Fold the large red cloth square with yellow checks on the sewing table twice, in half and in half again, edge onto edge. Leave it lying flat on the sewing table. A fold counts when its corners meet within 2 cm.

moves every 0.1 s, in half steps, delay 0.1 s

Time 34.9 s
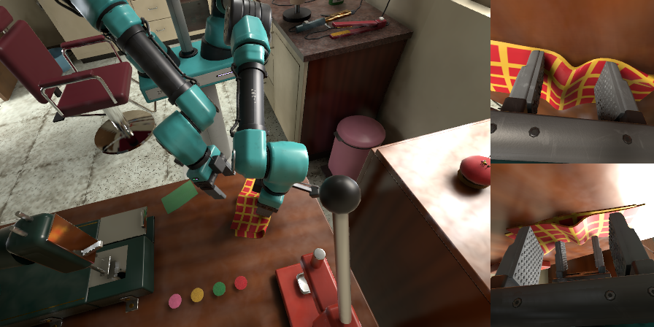C551 R475639341546588486530500596063 L500646332475597507471499404052

R532520492499500496497
R526520493
R524518492500500500496
R519516495
R515512495
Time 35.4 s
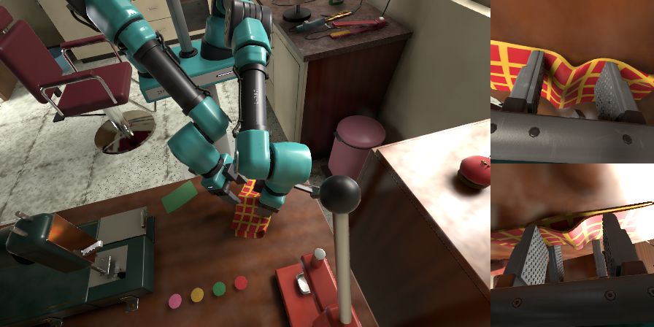C551 R482644339548587485530500596056 L500646332474596508471500404052

hold
R502502498
hold
hold
R506500501
R512502502
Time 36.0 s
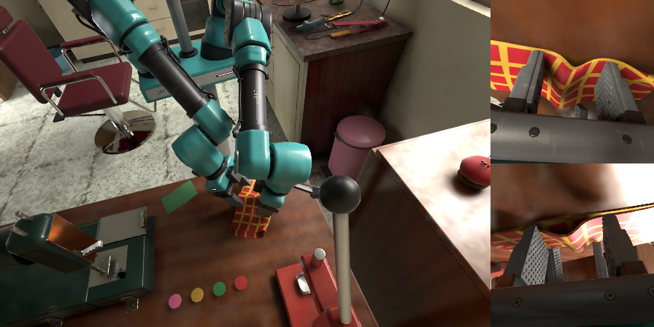C551 R483644338548587485530500596056 L500646332474596508471500404052

R510504502
R504506501
R502508500
R502512500
hold
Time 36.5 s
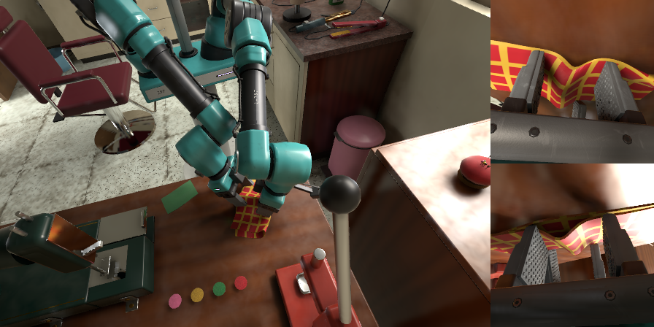C551 R485646338548587485530500596056 L500646332474596508471500404052

hold
R500508500
hold
R500508500502500500493
R500510500
R500510502500500500495
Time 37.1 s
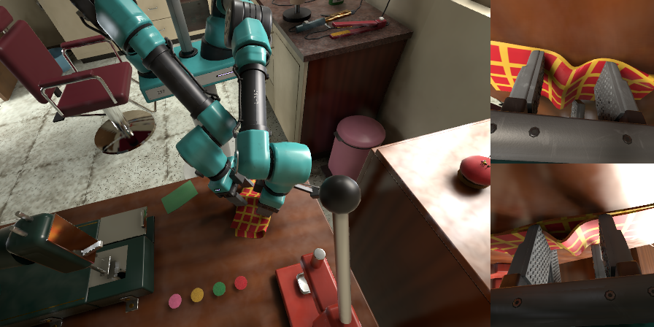C551 R485646338547587485530500596049 L500646332474596508471500404052

hold
R500508502502500498494
R500508502
R500506502502500500495
R500508502
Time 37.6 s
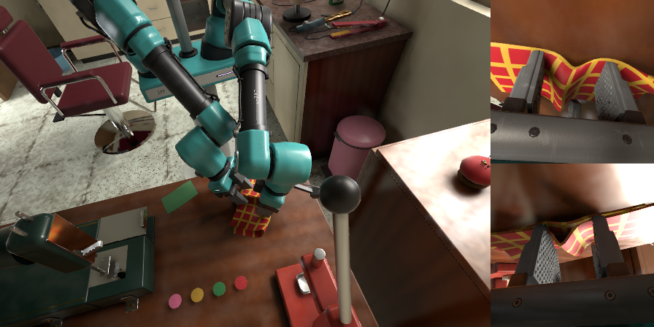C551 R485646338548587485530500596035 L500646332474596508471500404052

R500510500500500500495
R500508502
R500508502
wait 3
R500510500500500502490 L498508502502500500492
R500510500500500502490 L498508502502500500490
